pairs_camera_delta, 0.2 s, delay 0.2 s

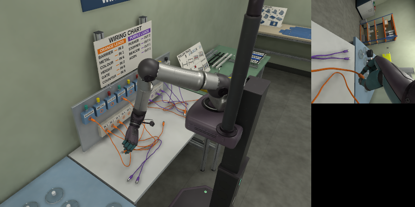R -161 258 1250, -54 78 31, 24 49 -84, 2, tips 13 35 124, 16 59 125, 7 45 63, -10 42 56, -22 42 51. Base. Camera 1055, 0 -82 -58

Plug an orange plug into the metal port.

position x=-24 y=-112 z=+16 rotation rx=-0.1 ry=+30.0 rz=+21.5 grip=-2 thumb thumb_x=+2 thumb_y=+14 thumb_z=-4 index index_x=+2 index_y=-14 index_z=-5 middle middle_x=+0 middle_y=+0 middle_z=+0 ring ring_x=+0 ring_y=+1 ring_z=+0 little little_x=+1 little_y=-1 little_z=+0 | base forward=+0 left=+0 turn_left=+0.0
